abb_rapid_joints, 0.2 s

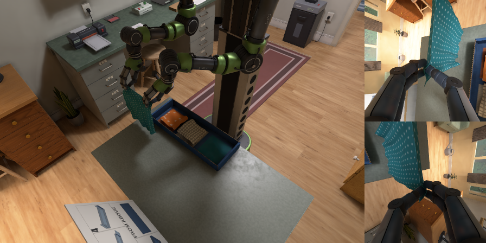R joints -1 -4 113 5 -104 -2, 533 -167 257, 70 10 -71, 71 2 71, 0, tips 0 -7 147, 12 5 148, -12 4 148. L joints -27 2 106 10 -98 18, 529 5 256, 68 -30 -67, -71 -3 -70, 0, tips 0 6 146, 12 -5 148, -12 -5 147. Torso joints 839. Base. Camera 848 657 950, -39 -51 -77, -74 67 -7
T_ROB_R: MoveAbsJ [-1.0,-4.4,113.0,5.1,-103.7,-2.3], vmax, fine, tool0;
T_ROB_R: g_MoveTo 0.0;
T_ROB_R: Set_thumb [0.0,-7.1,146.8];
T_ROB_R: Set_index [11.5,4.7,147.5];
T_ROB_R: Set_middle [-11.5,4.1,148.1];
T_ROB_L: MoveAbsJ [-26.5,1.7,105.8,10.1,-98.1,18.0], vmax, fine, tool0;
T_ROB_L: g_MoveTo 0.0;
T_ROB_L: Set_thumb [0.0,6.3,146.2];
T_ROB_L: Set_index [11.5,-5.2,148.0];
T_ROB_L: Set_middle [-11.5,-4.7,147.4];
Set_torso [839.4];
Set_base [0.0,0.0,0.0];

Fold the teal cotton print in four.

T_ROB_R: MoveAbsJ [-0.6,-2.5,107.9,5.2,-101.6,-2.9], vmax, fine, tool0;
T_ROB_R: Set_thumb [0.0,4.8,141.5];
T_ROB_R: Set_index [11.5,-4.2,143.5];
T_ROB_R: Set_middle [-11.5,-5.7,143.7];
T_ROB_L: MoveAbsJ [-25.9,3.5,100.7,10.4,-96.1,17.1], vmax, fine, tool0;
T_ROB_L: g_MoveTo 0.6;
T_ROB_L: Set_thumb [0.0,-4.2,140.9];
T_ROB_L: Set_index [11.5,4.2,143.4];
T_ROB_L: Set_middle [-11.5,3.5,143.7];
